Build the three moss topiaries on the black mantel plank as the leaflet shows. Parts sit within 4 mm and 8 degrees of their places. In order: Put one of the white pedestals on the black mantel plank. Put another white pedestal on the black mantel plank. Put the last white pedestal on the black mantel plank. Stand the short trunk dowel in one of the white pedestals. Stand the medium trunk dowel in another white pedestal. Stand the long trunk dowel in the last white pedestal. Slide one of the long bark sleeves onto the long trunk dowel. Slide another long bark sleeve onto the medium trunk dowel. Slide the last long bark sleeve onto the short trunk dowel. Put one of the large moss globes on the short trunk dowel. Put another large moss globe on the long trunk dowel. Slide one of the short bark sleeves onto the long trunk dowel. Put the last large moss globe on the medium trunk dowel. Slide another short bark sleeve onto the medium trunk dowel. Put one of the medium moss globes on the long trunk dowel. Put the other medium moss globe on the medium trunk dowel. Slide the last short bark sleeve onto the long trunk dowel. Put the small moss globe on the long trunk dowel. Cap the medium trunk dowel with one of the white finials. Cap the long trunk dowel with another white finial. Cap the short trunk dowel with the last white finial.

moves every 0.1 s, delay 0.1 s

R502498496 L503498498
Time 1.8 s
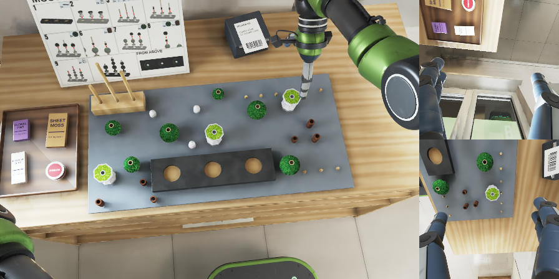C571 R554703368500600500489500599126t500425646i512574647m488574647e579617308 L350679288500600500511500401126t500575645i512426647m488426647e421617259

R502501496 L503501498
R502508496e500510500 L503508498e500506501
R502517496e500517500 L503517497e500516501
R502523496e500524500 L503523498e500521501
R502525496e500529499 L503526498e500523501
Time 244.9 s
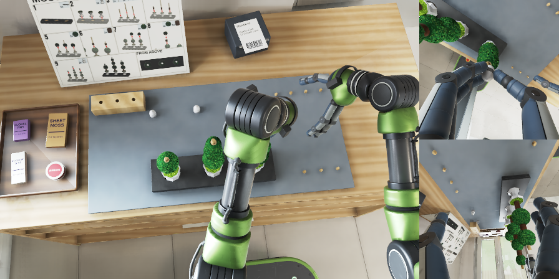C571 R563718348450586495510500401126t500426645i512573646m488573647e604693250 L531701321497600501585502552009t500514645i512489647m488486646e503692240

L499503499
L500503499
L500503499
L499503498
L499503498
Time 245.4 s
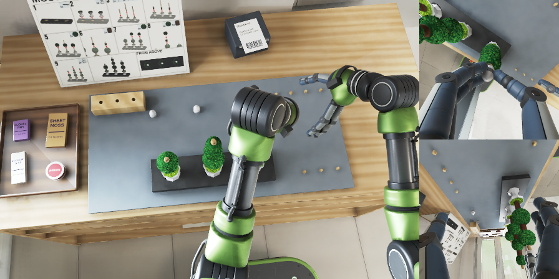C571 R563718348450586495510500401126t500426645i512573646m488573647e604693250 L531703321493600499585507552009t500514645i512489647m488486646e504692241

L499504499
L499504499
L499505499
L500505498
hold
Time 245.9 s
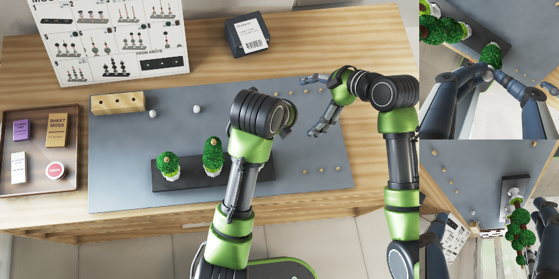C571 R563718348450586495510500401126t500426645i512573646m488573647e604693250 L531705321493600499585507552009t500514645i512489647m488486646e504692239

L500501499
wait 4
L500500499
hold
L500501499
hold
L500501499m500506497
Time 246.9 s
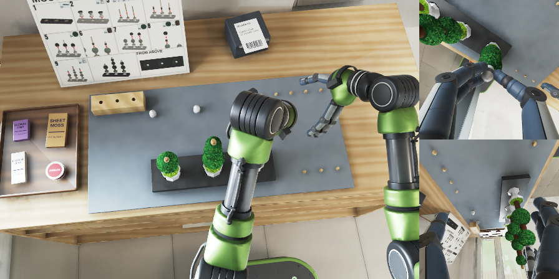C571 R563718348450586495510500401126t500426645i512573646m488573647e604693250 L531706321493600499585507552009t500514645i512489647m488486646e504692239

Lm500507497
Lt500494498i500504499
Lt500493498
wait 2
Lt500496498i500503499m500505498
Lt500499500i500501500m500501500
Lt500501500i500499500m500499500
Lt500503500i500497500m500497500
Lt500504500i500496500m500496500
Lt500507500i500491500m500494500
Lt500512500i500484499m500488500
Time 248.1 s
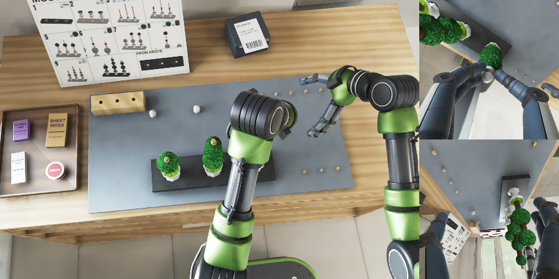C571 R563718348450586495510500401126t500426645i512573646m488573647e604693250 L531707321493600499585507552016t500517645i512486647m488483646e504692239

Lt500510500i500487499m500491500
Lt500506500i500492500
hold
L500497500
L499491500
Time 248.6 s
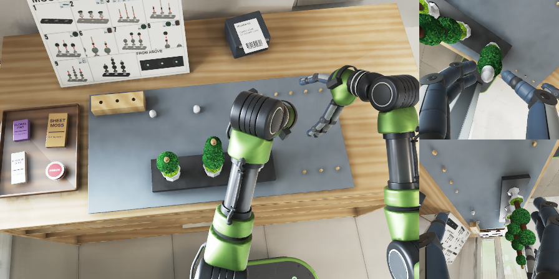C571 R563718348450586495510500401126t500426645i512573646m488573647e604693250 L531707321493600499585507552038t500528645i512473647m488473646e504692239

L496488504
L488490512
L480500522500499499500
L474514530500499498500
L470527534501498498500
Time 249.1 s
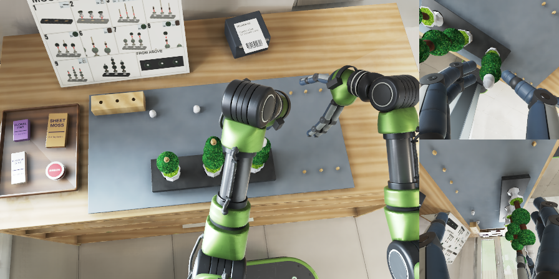C571 R563718348450586495510500401126t500426645i512573646m488573647e604693250 L526704327493600498585507552038t500528645i512473647m488473646e503691244

L468533536501498498500
L468534535501499498500
L467533536501499498500
L466533536502499497500
L467534535502498497500
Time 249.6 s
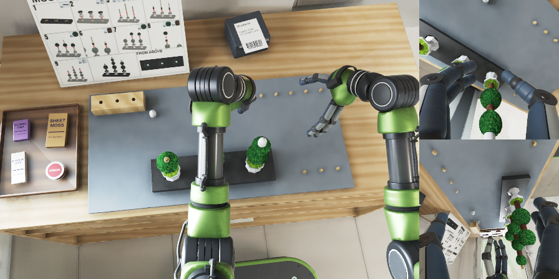C571 R563718348450586495510500401126t500426645i512573646m488573647e604693250 L510721345497600499584503554038t500528645i512473647m488473646e497687253

L467533534501497498500
L465530536501495499500
L464527536501492499500
L465526533502489500500
L471528527502489500500
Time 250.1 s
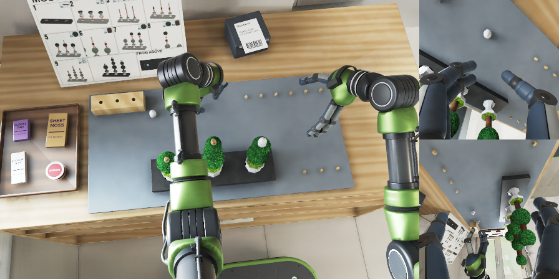C571 R563718348450586495510500401126t500426645i512573646m488573647e604693250 L494735361500600499578500562038t500528645i512473647m488473646e491679265

L481532517
L490534509501496500500
L497532503
L499527502
L501520501
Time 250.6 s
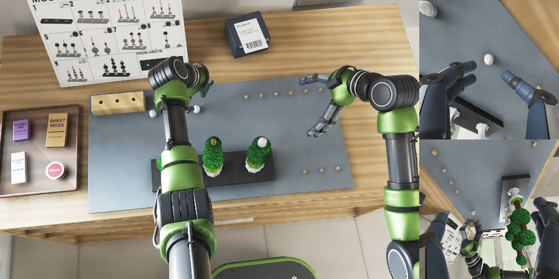C571 R563718348450586495510500401126t500426645i512573646m488573647e604693250 L489748367500600499574500568038t500528645i512473647m488473646e488675271

L501513500
hold
hold
hold
L501506498
L501512498
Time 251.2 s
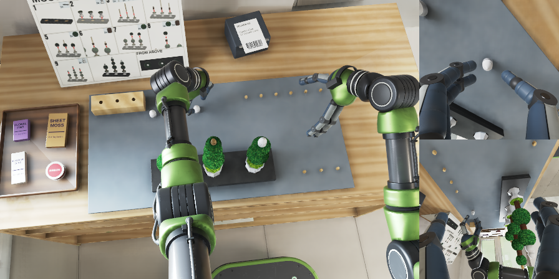C571 R563718348450586495510500401126t500426645i512573646m488573647e604693250 L489753367500600500574500568038t500528645i512473647m488473646e488673273

L501516498
L501516499
L500513499500501501500
L500510498
L500505498
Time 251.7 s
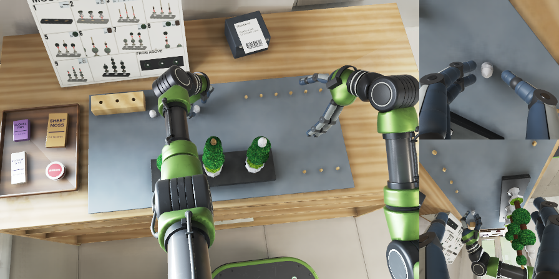C571 R563718348450586495510500401126t500426645i512573646m488573647e604693250 L489760367500600500574500567038t500528645i512473647m488473646e488670276

hold
hold
Lt500496500i500504500m500503500
Li500505500m500504500
Lt500495500i500505500m500504500
Lt500495500i500505500m500504500
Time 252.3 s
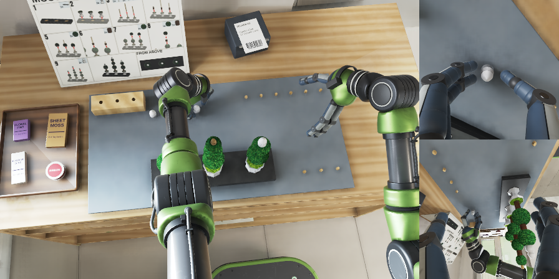C571 R563718348450586495510500401126t500426645i512573646m488573647e604693250 L489762367500600500574501567033t500525645i512475647m488475646e488668278

Lt500496500i500505500m500504500
Lt500496500i500505500m500504500
Lt500496500i500505500m500504500
Lt500496500i500505500m500504500
Lt500496500i500505500m500504500
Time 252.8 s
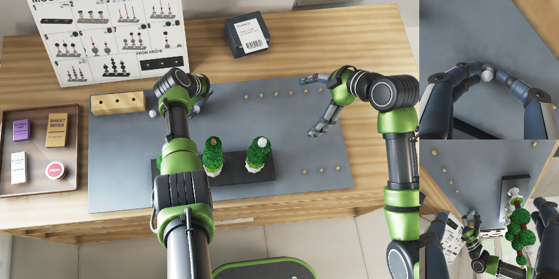C571 R563718348450586495510500401126t500426645i512573646m488573647e604693250 L489762367500600500574501567021t500519645i512482647m488480646e488668278

Lt500496500i500505500m500504500
Lt500496500i500505500m500504500
Lt500501500i500503500m500504500
Lt500498499i500502499m500501500
Lt500495498i500504498m500503499
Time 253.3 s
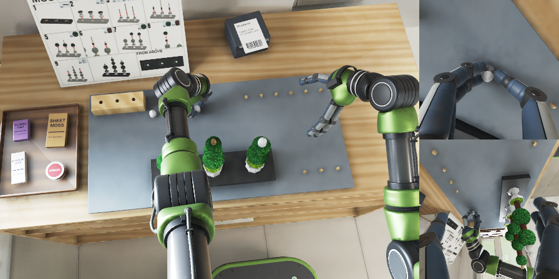C571 R563718348450586495510500401126t500426645i512573646m488573647e604693250 L489762367500600500574501567012t500515646i512487647m488485647e488668278

Lt500491496i500505497m500504498
Lt500492497i500505498
Li500505498m500505498
hold
Lm500506498
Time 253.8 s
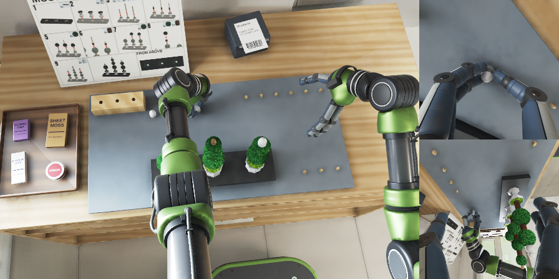C571 R563718348450586495510500401126t500426645i512573646m488573647e604693250 L489762367500600500574501567010t500514644i512489646m488485646e488668278

hold
L500498498
L500494498
L500488498
L501480497
L501473495501499500500
L502462489500498500500
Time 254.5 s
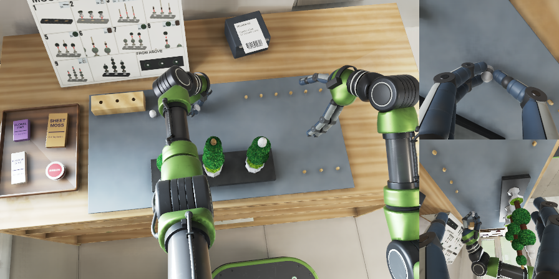C571 R563718348450586495510500401126t500426645i512573646m488573647e604693250 L489758367500600500574500567010t500514644i512489646m488485646e488671275

L504452483500497500500
L505445479500496500500
L506444476500496500500
L505443476499496500500
L505443477499496500500
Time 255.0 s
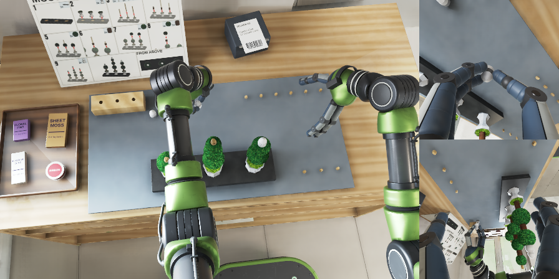C571 R563718348450586495510500401126t500426645i512573646m488573647e604693250 L491737360499600501571500570010t500513644i512489646m488485646e490682261

L504443479499496500500
L504443479499496500500
L503444478499496500500
L504445476499496500500
L506450471499496500500
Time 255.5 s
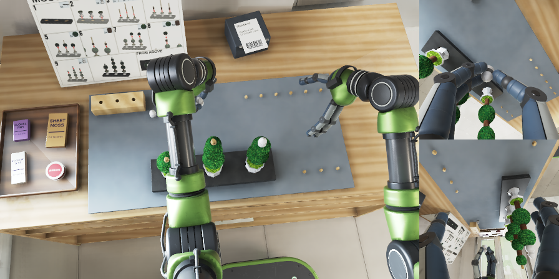C571 R563718348450586495510500401126t500426645i512573646m488573647e604693250 L493712350499600501566500575009t500513644i512489646m488485646e492685256

L509455465498496501500
L511463457497495502500
L513469452497496503500t500495499i500504499m500507497
L513476451497496503500
L514482455497497502500
